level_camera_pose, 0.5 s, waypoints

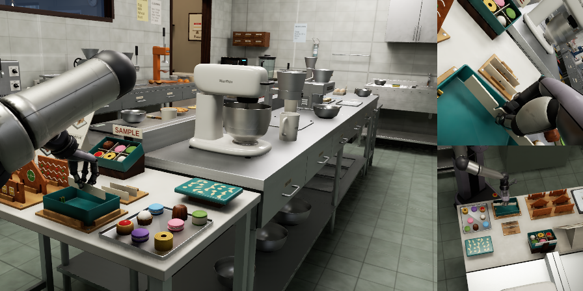R -349 362 955, 2 100 3, 58 -4 81, 0, tips 12 32 104, 17 41 105, 3 43 103, -10 42 103. Base. Camera 441, 1 25 97, 100 -4 0
R413590489502600503558496581000t500500500i500500500m500500500r500500500 B500500500

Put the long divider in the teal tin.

R412591488502600503558497581000t502515495i500494498m500499500r500498499
